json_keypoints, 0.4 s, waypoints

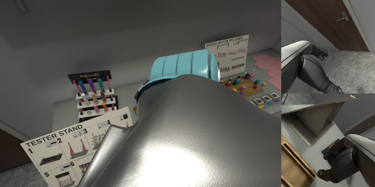R 181 -522 150, 9 -4 -100, 68 73 3, 29, tips 15 25 124, 21 69 125, 4 69 126. L 443 235 552, 0 0 -100, -100 0 0, 96, tips 15 12 123, 21 -106 124, 4 -106 125. Base. Head -71 50. Camera 47 -73 750, 21 -61 -76, -95 -32 0
{"right": {"points": [170.5, -516.8, 269.3, 164.2, -539.4, 149.1, 197.6, -503.8, 150.6], "thumb": [15.0, 25.2, 124.5], "index": [21.1, 68.9, 125.1], "middle": [3.9, 69.3, 125.7]}, "left": {"points": [443.1, 235.7, 671.7, 385.1, 235.4, 551.7, 501.1, 235.5, 551.7], "thumb": [15.2, 12.0, 123.1], "index": [21.2, -105.7, 124.2], "middle": [4.1, -106.2, 125.3]}, "base": [0.0, 0.0, 0.000], "head": [-1.240, 0.864]}

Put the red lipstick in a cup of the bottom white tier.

{"right": {"points": [44.0, -575.0, 244.9, 28.4, -594.3, 125.0, 69.6, -567.7, 125.4], "thumb": [15.2, 25.2, 124.4], "index": [21.1, 69.0, 125.1], "middle": [3.9, 69.7, 125.6]}, "left": {"points": [442.8, 235.4, 671.5, 384.8, 235.2, 551.5, 500.8, 235.3, 551.5]}, "base": [0.0, -0.1, 0.000]}
